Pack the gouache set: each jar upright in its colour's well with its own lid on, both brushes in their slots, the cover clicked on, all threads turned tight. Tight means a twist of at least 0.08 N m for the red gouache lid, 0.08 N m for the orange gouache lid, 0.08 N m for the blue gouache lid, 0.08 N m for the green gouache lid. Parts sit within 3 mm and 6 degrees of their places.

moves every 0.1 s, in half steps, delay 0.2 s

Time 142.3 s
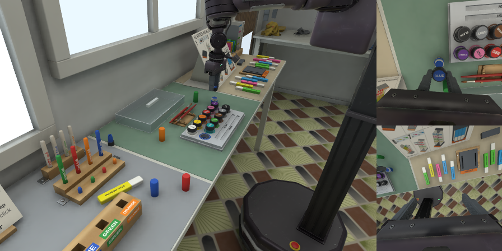C532 R600545575500600500555500583110e672463591 L533613518500600499442500418034e525517449

hold
hold
L509510495
L513524491
L510536491500498500500
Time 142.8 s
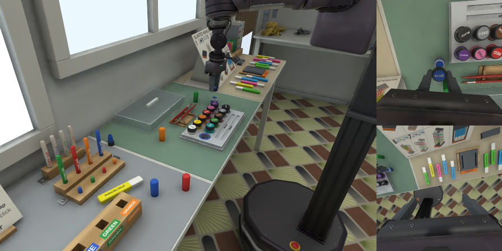C532 R600545575500600500555500583110e672463591 L533614517500600500442500418034e525516450

L504540496
L501534499
L500524500
L501512499
hold
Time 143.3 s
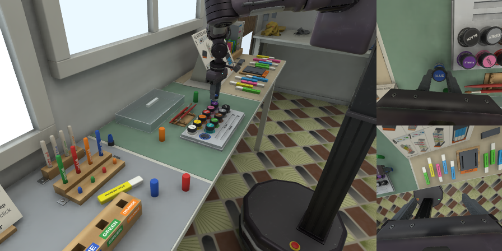C532 R600545575500600500555500583110e672463591 L535623516500600500443500418034e526521450

hold
hold
L501504499500526500500
L503506500500554500500
L503506500500580500500e499484520
L504506499500598500500
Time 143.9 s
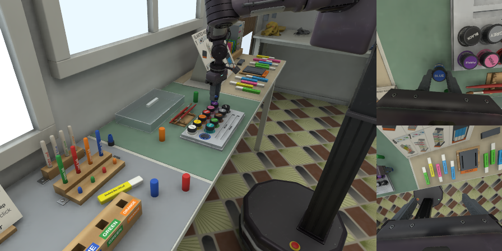C532 R600545575500600500555500583110e672463591 L535624516500600500437500423033e526522451

L503506497500608500500
L503508497500610500500e499480517
L504508496500608500500e499474517
L503508494500608500500e500474521
L503508494500610500500
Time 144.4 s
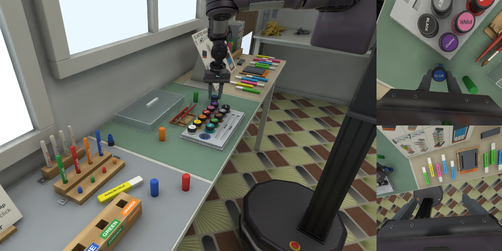C532 R600545575500600500555500583110e671463591 L535624516500600500400500502033e525516454

L503508494500610500500
L500508494500610500500e502496511
L500508494500610500500e501506504
L500508494500610500500e501506504
L499508493500608500500e500508497
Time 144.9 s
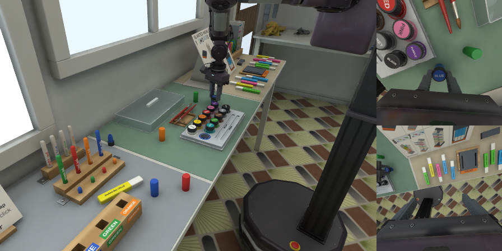C532 R600545575500600500555500583110e671463591 L535624516500600500450500587033e525510458

L499508493500608500500e500506497
L497508494500608500500e501508504
L497508494500610500500e501504504
L497508494500610500500e501504507
L497508497500610500500e501508504
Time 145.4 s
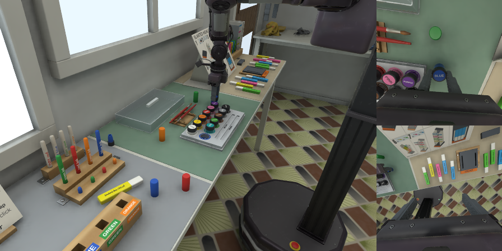C532 R600545575500600500555500583110e671463592 L535624516500600500549500587033e525510457

L497508497500608500500e501504504
L497508497500608500500e501504504
L499508499500610500500e501506504
L499508499500610500500e501506504
L499508499500608500500e501506504
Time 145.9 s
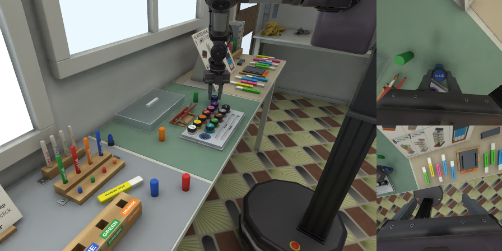C532 R600545575500600500555500583110e671463591 L535624516500600500600500503033e525510458

L500508500500608500500e502502509
L500506500500606500500
L501504499500590500500
L501500499500566500500
L501500499500536500500
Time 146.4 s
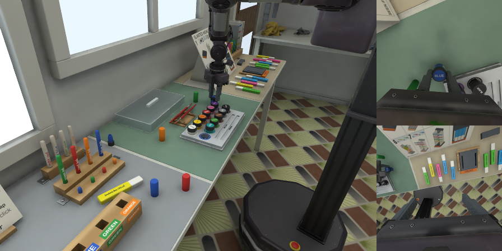C532 R600545575500600500555500583110e671462592 L535625516500600500555500416033e526509459

hold
hold
L503500497500500500510
L503500497500500500507
hold
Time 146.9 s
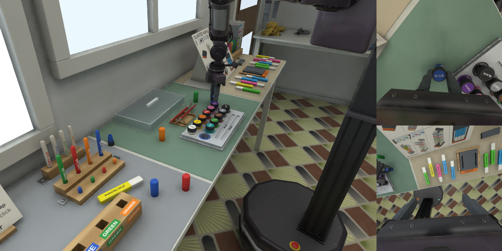C532 R600545575500600500555500583110e672463592 L535625516500600500526500404033e526506460

hold
L501498499500494500500
L501498499500458500500
L501498499500420500500
L500498497500400500500
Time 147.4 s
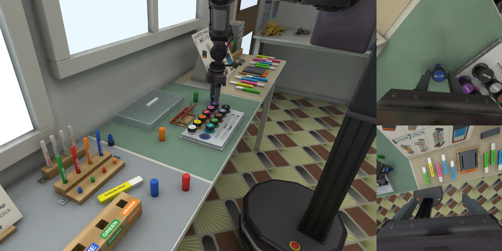C532 R600545575500600500555500583110e672463592 L535625516500600500532500405040e526507460

L500498497500394500500
L503498497500394500500
L501500499500394500500
L501500499500392500500
L501498499500392500500e500518492
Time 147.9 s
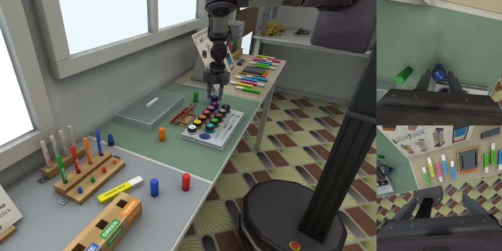C532 R600545575500600500555500583110e672463592 L535624516501600500596499473040e525514455

L501498499501394501500
L501498499499394501500
L503498497500392500500
L501498499500394500500
L501498499500394500500
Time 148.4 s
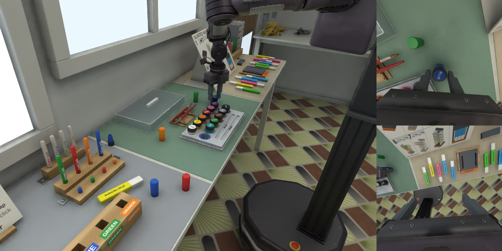C532 R600545575500600500555500583110e672463591 L535624516500600500573500568040e526520452

L501498499500392500500
L504500499500396500500e504516499
L501498499500406500483
L501498499500442500500
hold
